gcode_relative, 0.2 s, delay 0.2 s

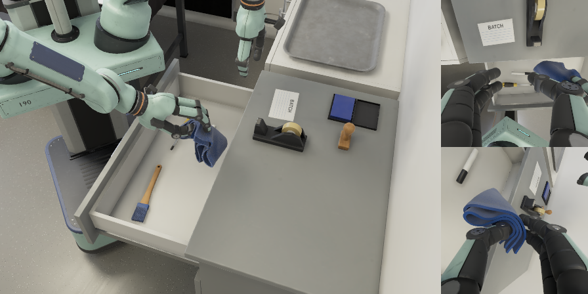R 511 230 247, 19 76 -62, 21 59 78, 1, tips 0 -8 176, 15 15 179, -15 16 178. L 430 416 342, 0 0 -100, 71 -70 0, 52, tips 0 38 176, 15 -37 178, -15 -37 178. Camera 1215 -55 1094, -56 28 -78, 44 90 0

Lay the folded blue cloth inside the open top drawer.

T1 G91 G1 X-5.4 Y7.7 Z-19.2 A0.0 B1.0 C0.5 S0.0
T2 G91 G1 X0.0 Y0.0 Z0.0 A0.0 B0.0 C0.0 S52.7
